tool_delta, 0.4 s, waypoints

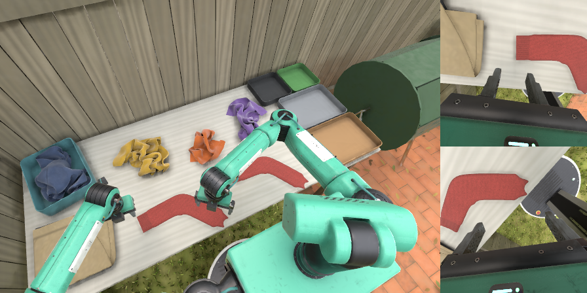R -5 862 275, -2 100 -5, 97 0 -25, 110. L -334 884 245, 0 100 0, 93 0 37, 45. Base. Camera 1067, 2 85 53, 100 -2 0

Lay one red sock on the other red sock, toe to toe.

R505499503500506498500 L500500500500500500500 B500500500
